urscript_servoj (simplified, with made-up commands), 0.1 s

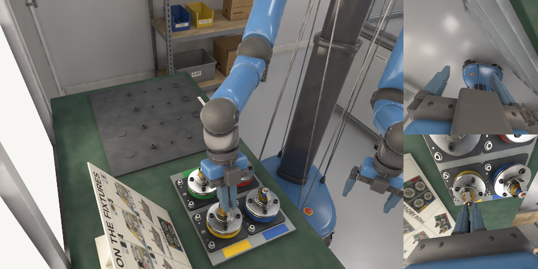R joints -9 49 50 13 -85 -45, 731 -60 116, 19 26 -95, -81 58 0, 10. L joints 4 9 105 0 -114 -4, 477 240 46, 0 0 -100, 0 -100 0, 94. Torso joints 725. Base. Camera 1133 81 704, -66 -36 -66, -49 87 2
right: servoj([-0.1578, 0.8511, 0.8672, 0.2316, -1.4861, -0.7861])
right: rq_move(229)
left: servoj([0.0623, 0.1525, 1.8322, -0.0001, -1.9851, -0.0622])
left: rq_move(0)
set_torso([0.725])
set_base([0.000, 0.000, 0.0000])

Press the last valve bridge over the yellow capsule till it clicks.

right: servoj([-0.1577, 0.8535, 0.8473, 0.2320, -1.4696, -0.7902])
right: rq_move(228)
left: servoj([0.0621, 0.1535, 1.8304, -0.0001, -1.9845, -0.0622])
